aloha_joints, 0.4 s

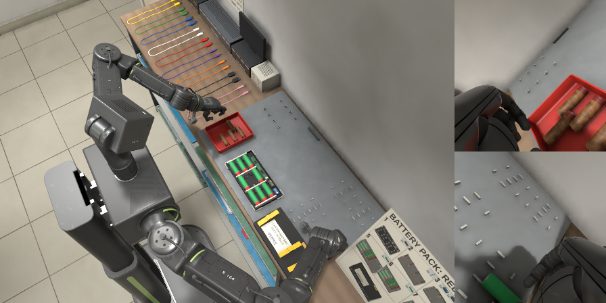R joints 99 69 -123 100 73 -43 35, 512 -359 65, -19 -2 -98, 98 9 -19, 10, tips 13 23 104, 13 56 105, 5 36 62, -8 34 55, -18 33 50. L joints 98 81 -123 136 29 -51 73, 430 270 101, 10 -1 -99, -99 10 -10, 13, tips 14 -21 90, 14 -57 92, 5 -36 62, -9 -34 55, -18 -32 50. Torso joints 710. Base. Camera 103 -617 1370, 19 49 -85, 88 -47 -7
[1.718, 1.419, -2.147, 2.373, 0.509, -0.890, 1.280, 0.16, 0.014, -0.021, 0.090, 0.014, -0.057, 0.092, 0.005, -0.036, 0.062, -0.009, -0.034, 0.055, -0.018, -0.032, 0.050, 1.735, 1.196, -2.140, 1.744, 1.280, -0.753, 0.610, 0.12, 0.013, 0.023, 0.104, 0.013, 0.056, 0.105, 0.005, 0.036, 0.062, -0.008, 0.034, 0.055, -0.018, 0.033, 0.050, 0.710, 0.000, 0.000, 0.000]

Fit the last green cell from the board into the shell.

[1.718, 1.419, -2.147, 2.373, 0.509, -0.891, 1.281, 0.15, 0.014, -0.022, 0.090, 0.014, -0.057, 0.092, 0.005, -0.036, 0.062, -0.009, -0.034, 0.055, -0.018, -0.032, 0.050, 1.689, 1.187, -2.143, 1.725, 1.224, -0.713, 0.686, 0.12, 0.013, 0.023, 0.105, 0.013, 0.055, 0.105, 0.005, 0.036, 0.061, -0.008, 0.034, 0.055, -0.018, 0.033, 0.050, 0.710, 0.000, 0.000, 0.000]
